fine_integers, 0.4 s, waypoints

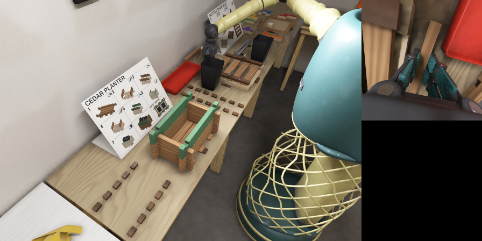R 671 -433 31, 0 0 -100, 96 -27 0, 18. Camera 454 902 854, 21 -68 -71, -96 -29 0
67125,-43338,3150,-25046,-18955,-46,1830

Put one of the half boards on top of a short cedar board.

67076,-43267,4585,-25029,-18968,-31,0
